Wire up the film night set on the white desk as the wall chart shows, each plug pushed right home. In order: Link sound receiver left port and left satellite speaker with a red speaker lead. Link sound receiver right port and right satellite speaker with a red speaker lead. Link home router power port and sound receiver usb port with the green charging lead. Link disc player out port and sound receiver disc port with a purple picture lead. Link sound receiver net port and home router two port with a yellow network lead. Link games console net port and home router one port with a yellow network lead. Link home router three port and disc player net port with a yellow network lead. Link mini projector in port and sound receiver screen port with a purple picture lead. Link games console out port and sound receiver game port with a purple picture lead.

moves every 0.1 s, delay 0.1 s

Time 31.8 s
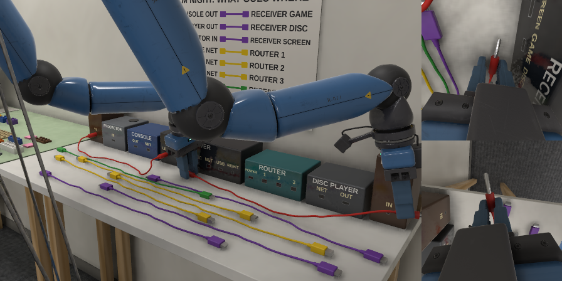C517 R588589418523597492467500406013e497537404 L485608516507598520572481567022e408538474

L498501495502499512500
L497502496502499512500
L497502496502499512500
L497502497502498512500
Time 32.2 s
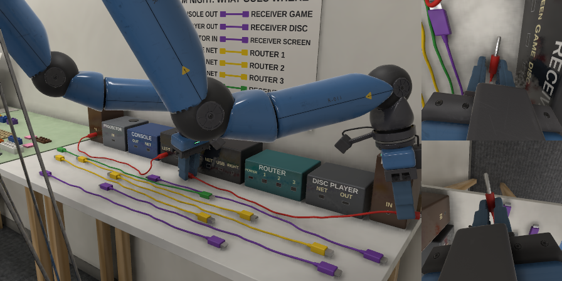C517 R588589418522597492467500406013e497537403 L484608514489597523574492567022e416534475

L497501497502498511500
L498501498501499506500
hold
hold
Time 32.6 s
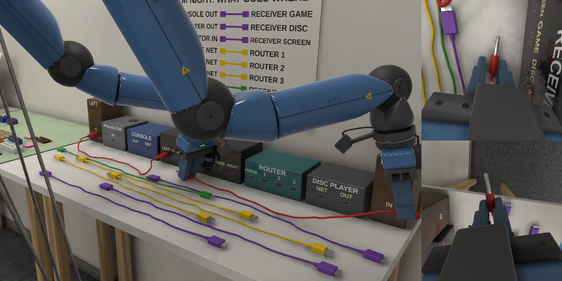C517 R588589418522597492467500406013e497537403 L483608513477594525573500569022e425528475

L500502500500500500478
hold
hold
hold
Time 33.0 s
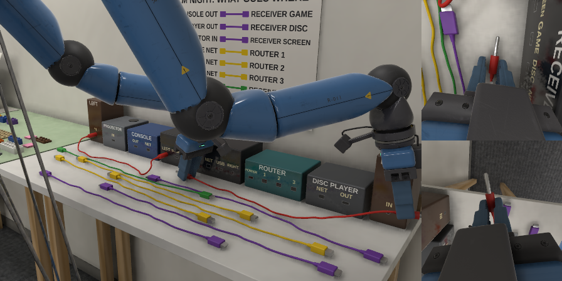C517 R588589418522597492467500406013e497537403 L483608513477594525573500569022e425528475

hold
hold
hold
hold
R498501503500496500500 L504491495500503500500
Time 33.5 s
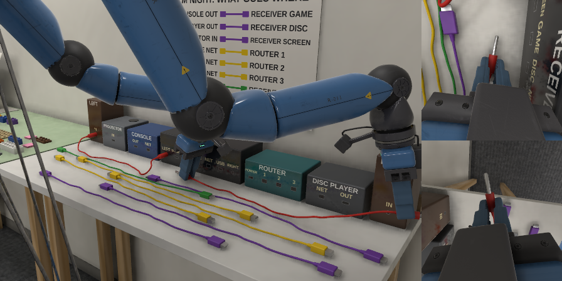C517 R588589418522597492467500406013e497537403 L483608513477594525573500569013e425528475

R497501506501491500500 L509479491500508500500
R495501507501486500500 L511472488500515500500
R494501509500483500500 L512471487500520500500
R493501511500481500500 L512474487500524501500
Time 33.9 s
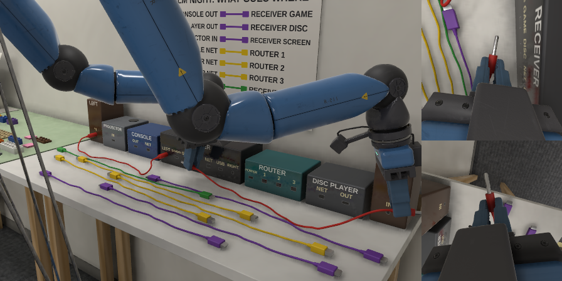C517 R587589421523597496482501402013e496538403 L487598509482594529583499555013e423530473

R493501512500480500500 L512479487500525501500
R493501512500480500500 L511485487500525500500
R493503512500480501500 L512490488500525500500
R493504512501480500500 L512496487500525500500
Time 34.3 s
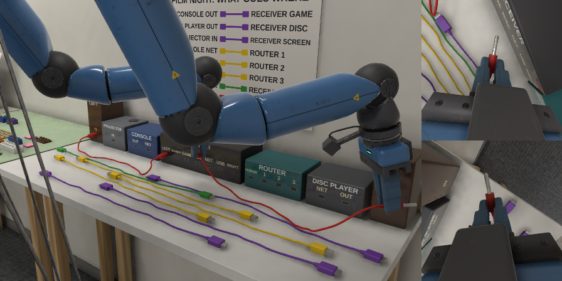C517 R584588426523597503512500401013e493539403 L493588503493594534598500520013e419533468

R493506512501480500500 L512501487500525500500
R493510512500480500500 L511506486500525500500
R492514512500480500500 L511511485500526499500
R493517511500481500500 L511516485500525499500
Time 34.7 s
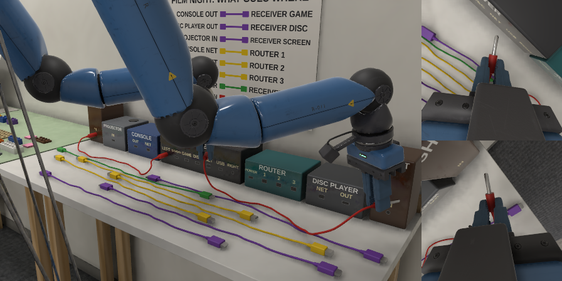C517 R581591432521597511542501409013e491540403 L498589497506594534598500482013e416535466

R494519510500482500500 L510520486500524500500
R497518510500485500500 L510521489500522500500
R500517509500488500500 L511520494500518499500
R504515509501491500500 L510518501499514500500
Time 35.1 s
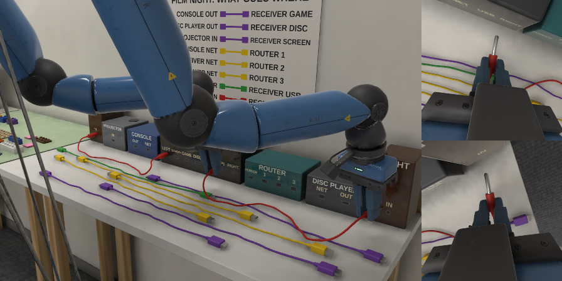C517 R579598436517597515564501423013e491540403 L503597492518594530586500449013e413537464

R505513508501494500500 L509516507499510500500
R504508504500497500500 L505510506
hold
hold
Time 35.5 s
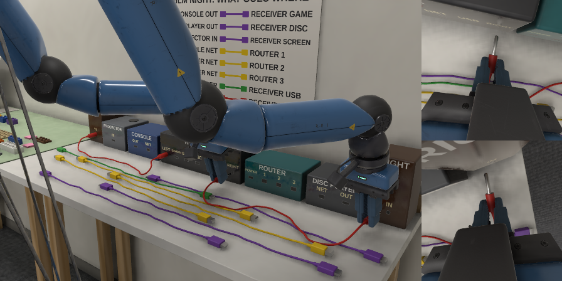C517 R581603439516597517570501428013e494538405 L506602494521594527579499439013e415536466

hold
hold
hold
R501502500 L501502500
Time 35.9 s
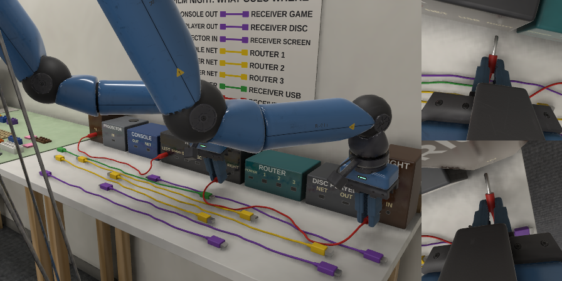C517 R581602439516597517570501428013e494538405 L506602494521594527579499439013e415536466

R503502500
R505502499 L500502500501501500500
R506501499499500500500 L501503501
R506502499 L502504503
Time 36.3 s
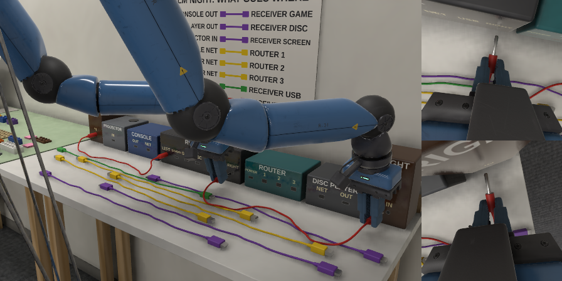C517 R582603439516597517570501428013e496538405 L506602494521594527579500438013e415536466

R505502499 L503503504
R505502499 L503502504
R504502502 L503502504
R503501503 L503502504
